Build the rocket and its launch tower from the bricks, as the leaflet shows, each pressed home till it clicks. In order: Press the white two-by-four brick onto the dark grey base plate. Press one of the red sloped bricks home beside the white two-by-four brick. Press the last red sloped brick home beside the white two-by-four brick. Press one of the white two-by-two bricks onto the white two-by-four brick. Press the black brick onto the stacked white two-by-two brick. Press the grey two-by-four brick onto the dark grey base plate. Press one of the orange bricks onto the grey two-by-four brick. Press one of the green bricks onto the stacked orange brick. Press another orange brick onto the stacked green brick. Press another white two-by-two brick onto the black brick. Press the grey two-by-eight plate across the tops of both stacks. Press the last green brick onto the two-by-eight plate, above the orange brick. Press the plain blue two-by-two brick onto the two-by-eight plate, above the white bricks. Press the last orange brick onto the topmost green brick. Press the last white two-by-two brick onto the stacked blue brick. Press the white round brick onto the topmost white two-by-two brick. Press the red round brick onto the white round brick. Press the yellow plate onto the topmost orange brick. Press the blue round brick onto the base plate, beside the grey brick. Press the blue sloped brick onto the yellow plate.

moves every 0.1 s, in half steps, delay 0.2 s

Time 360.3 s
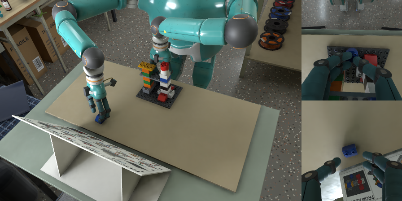C548 R427683397486597478567493426045t500468646i512530647m488531647e398620474 L489682443496600494587501451002t500511646i512493645m488492646e549605402

L504500500i500489506m500491503
L504496498502500498500i500489505
L506498497506500497500m500496501
L510502497506500497500m500504499
L510504497i500496501m500506498
L506506499500500498500i500499500
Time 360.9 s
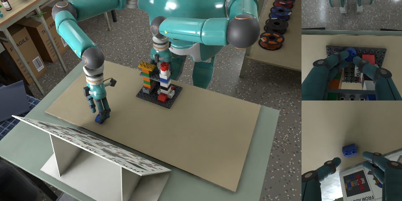C548 R427683397486597478567493426045t500468646i512530647m488531647e398620475 L491681443497600497587501451010t500511646i512485650m488484649e551605402

L504506500i500502499
Li500504498
Li500505498
Li500505498
L502506500i500505499
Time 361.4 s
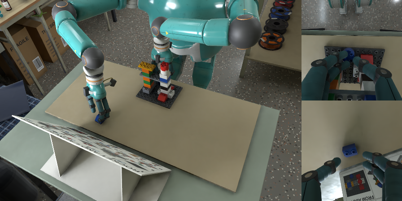C548 R427683397486597478567493426045t500468646i512530647m488531647e398620475 L492682442498600497587500451007t500511646i512484649m488489647e552606402

L500508500i500504499
L500510502i500502499
L500512500
L500516500
hold
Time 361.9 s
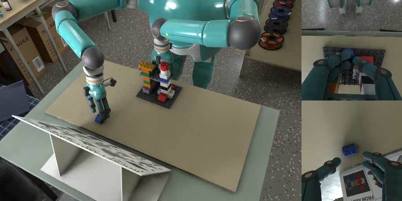C548 R427683397486597478567493426045t500468646i512530647m488531647e398620475 L492683442498600497587500451003t500511646i512491646m488491646e552606401

hold
L504514500i500496503m500497502
Lm500496502
Li500495503
L504516500m500495502
Li500494504
Li500493504m500494503
hold
Li500492504
Li500492504m500493503
Li500491504
Lm500492503
Li500490505
L502512500m500492504
L502504500i500489505m500492504
L500500500m500492503
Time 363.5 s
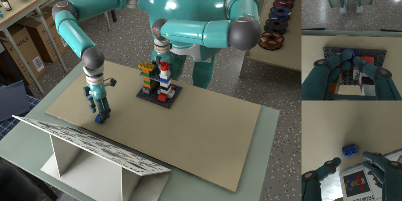C548 R427683397486597478567493426045t500468646i512530647m488531647e398620475 L491683442497600497587501451002t500511646i512492646m488492646e552607401

L498498502i500490503
L498496500i500492502
L498496500m500498501
L500494500i500498500m500503499
L500492500i500500499m500506498
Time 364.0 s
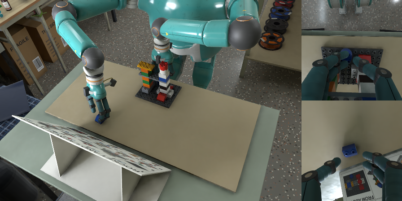C548 R427683397486597478567493426045t500468646i512530647m488531647e398620475 L492682442498600497587500451009t500511646i512486649m488485649e552606401

L500490500i500505498
L502488500i500507498
L502484502i500506498m500502499
L500480504
L500484504
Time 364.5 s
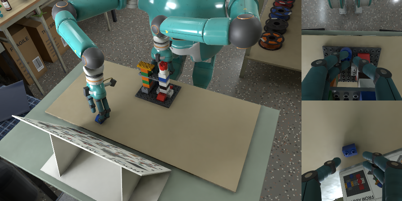C548 R427683397486597478567493426045t500468646i512530647m488531647e398620475 L492680442498600497587500451006t500511646i512486648m488489647e552605402

L500492502
hold
hold
hold
L513492506
R500502500 L529480508
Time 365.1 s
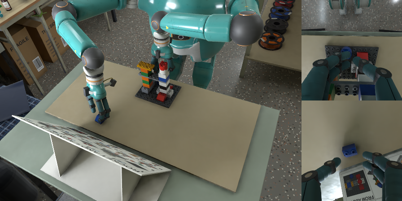C548 R427683397486597478567493426045t500468646i512530647m488531647e398620475 L492676443498600497587500451004t500511646i512489647m488490647e553603402

R500504500 L544470501
R500506500500502500500 L557464491e566472498
R500506500 L566462482
R500506500 L568464476
R500510502 L567466474
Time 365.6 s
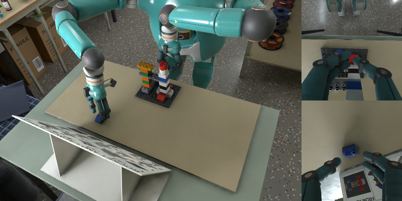C548 R427683397486597478567493426045t500468646i512530647m488531647e398620474 L499672444498600497587500451004t500511646i512489647m488490647e562599402

R500506500 L567464472t500504500i500497500m500496500
R500506500500502500500 L567464470500506498500t500506500i500494500m500494500
R500506500 L564466464502510498500t500503500i500497500m500496500
R500506500 L555470453502516498500t500510500i500490500m500490500
R500506500 L543472440502520498500t500503500i500497500m500496500e572502527
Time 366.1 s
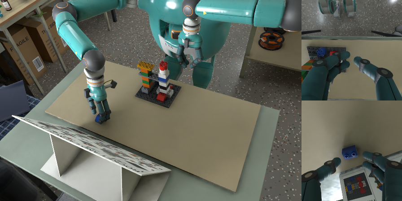C548 R427685397486597478566493425045t500468646i512530647m488531647e398621474 L520660436498600497586500449009t500514646i512487647m488488647e588595405

R500508500500502500500 L538472435502522498500t500511500i500489500m500489500
R500506500 L538470433502522498500t500503500i500497500m500497500
R500506500 L538472433500522498500t500510500i500489500m500490500
R500506500 L536476435500522498500t500502500i500497500m500497500
R500506500 L535476439500522498500t500510500i500490500m500490500
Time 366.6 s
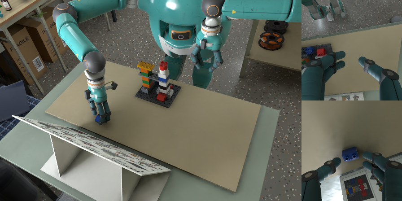C548 R427687397485597478565493424045t500468646i512530647m488531647e398622474 L533652420498600499576501435030t500524646i512478647m488477647e608597412

R500506500500502500500 L531478444500518498500t500503500i500497500m500497500
L523484457500514498500t500510500i500490500m500490500
R500502500 L516490470500510498500t500513500i500487500m500487500
R500502500 L508494485
L501498496
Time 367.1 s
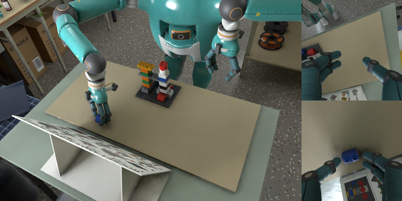C548 R427688397485597479564493424045t500468646i512530647m488531647e398622474 L541646404499600500563501422046t500532646i512469647m488469647e615599415

L500500500
L500500500
Rt500505500i500496500m500496500
Ri500495500m500495500
Rt500505500i500495500m500495500
Rt500504500i500495500m500495500
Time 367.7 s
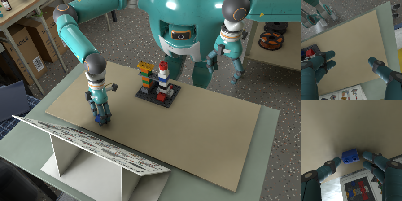C548 R427689397485597479564493424045t500468646i512530647m488531647e398623474 L543645402500600500561500421070t500544646i512457647m488457647e615599416

Ri500499500m500498500
Rt500506498i500496499m500496499
Rt500502500i500499500m500499500
Rt500504499i500496499m500497499
Rt500498501i500501501m500496501
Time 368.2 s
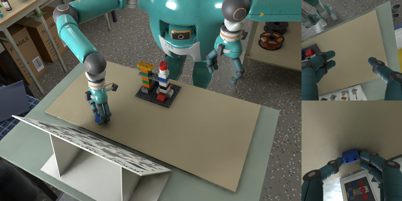C548 R427689397485597479564493424031t500476645i512524646m488524646e398623474 L543645402500600500561500421070t500544646i512457647m488457647e615599416

hold
Rm500496500
Rt500501500i500499500m500499500
Rt500505499i500496499m500498499
Rt500504500i500496500m500497500
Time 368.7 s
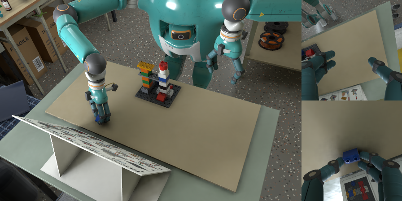C548 R427689397485597479564493424029t500476646i512524647m488519647e398623474 L543645402500600500561500421070t500544646i512457647m488457647e615599416

Rt500505500i500494500
Rt500502499i500497499m500499500
Rt500505498i500495498m500497499
Rt500508497i500493497m500496498
R500498500
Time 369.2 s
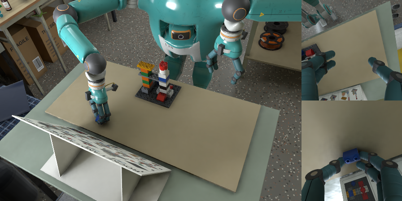C548 R427688397485597479564493424024t500479646i512523647m488517646e398623474 L543645402500600500561500421070t500544646i512457647m488457647e615599416

R500494502t500508498i500491498m500496499
R500490502t500507498
R500486500
R498484500i500488497m500498500
R498482500
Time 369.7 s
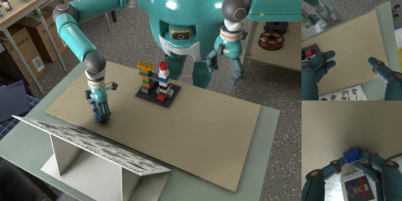C548 R427687398485597479564493424020t500481645i512524647m488512645e398622474 L543645402500600500561500421070t500544646i512457647m488457647e615599416

hold
hold
hold
R502486504
R507470509500502500500
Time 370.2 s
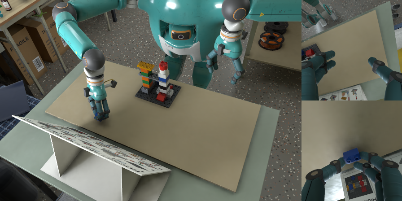C548 R427684398485597479564493424019t500481645i512523647m488511645e398621474 L543645402500600500561500421070t500544646i512457647m488457647e615599416

R511458511500512500500
R514454512500524500500
R516454514500532500500
R520454516498536500500
R527462521498536502500
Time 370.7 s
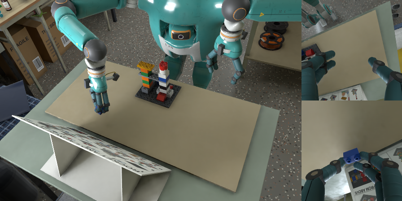C548 R430675400483597480554493416019t500481645i512523647m488511645e399617475 L543645402500600500561500421070t500544646i512457647m488457647e615599416

R533468524500534502500e515476488
R535472526500534500500
R538470528498534500500 L500500500500502500500
R538470530500534500500
R536468528500534500500
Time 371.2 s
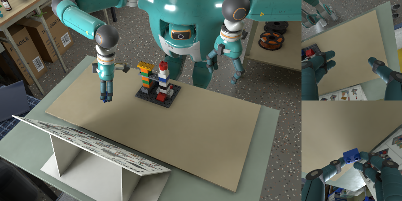C548 R438665407476596486524492403019t500481645i512523647m488511645e402611472 L543645402500600500561500421070t500544646i512457647m488457647e615599416

R537470526500534500500
R538470528498536500500e521476487
R540470527498536500500e525464489
R538472528500534500500e527456493 Le500498502
R538470528500534500500e528452495
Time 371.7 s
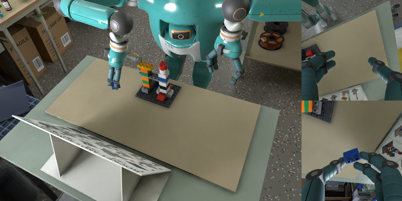C548 R447657414473596492494490401019t500481645i512523647m488511645e407605468 L543645402500600500561500420070t500544646i512457647m488457647e615599416

R538470528498534500500e528452497
R538476530500534500500
R538482532500534500500e526466497
R538488532498536500500e528460501
R538498534500536500500
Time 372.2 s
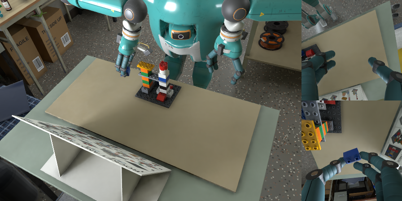C548 R459649423471596502460489409019t500481645i512523647m488510645e414594466 L543645402500600500561500420070t500544646i512457647m488457647e615598416

R541504535500534500500
R543504535498532500500
R543504537500522500500
R539504536500512500500e518486496
R532504528
